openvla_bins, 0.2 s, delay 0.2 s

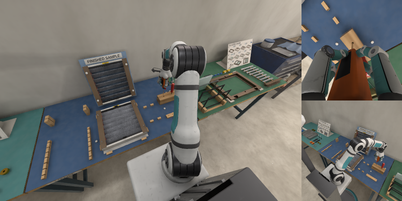R 114 -138 926, 0 64 76, 92 -30 26, 42, tips 0 -26 146, 26 -8 146, 17 26 145, -17 25 145, -25 -8 146. Base. Camera 846, 0 -64 -77

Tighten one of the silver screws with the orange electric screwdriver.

97 135 122 128 128 128 44 128 128 128 128 128 128 128 128 128 128 128 128 128 128 128 128 128 128
